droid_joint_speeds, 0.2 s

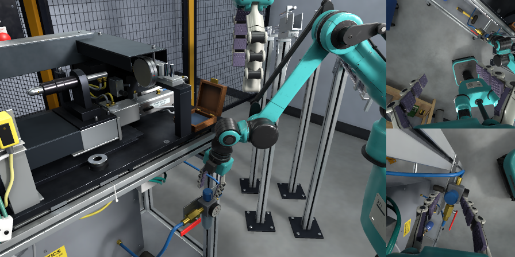R joints -4 50 149 -12 80 136, 617 -183 677, 18 -18 -97, -74 62 -26, 56. L joints 0 30 59 0 90 0, 591 180 1195, 0 0 -100, 0 -100 0, 116. Torso joints 30. Camera 674 649 1349, 0 -89 -47, -100 1 0

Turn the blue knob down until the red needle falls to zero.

[0.02, 0.13, 0.07, 0.00, 0.00, -0.02, 0.52, 0.00, 0.00, 0.00, 0.00, 0.00, 0.00, 0.00, 0.000]
